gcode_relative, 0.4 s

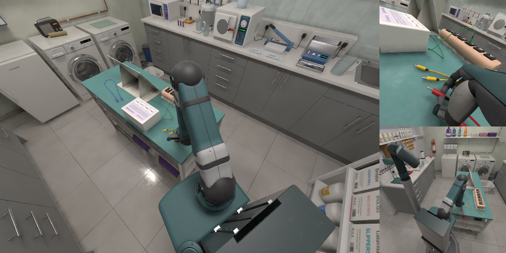R 472 -37 28, 20 29 -93, 82 -57 0, 1, tips 18 34 106, 19 57 107, 6 44 64. Base. Head -31 53. Camera 3 135 812, 52 -31 -80, -51 -86 0

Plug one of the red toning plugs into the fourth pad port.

G91 G1 X2.2 Y-0.3 Z7.0 A-0.9 B0.0 C1.0 S0.2
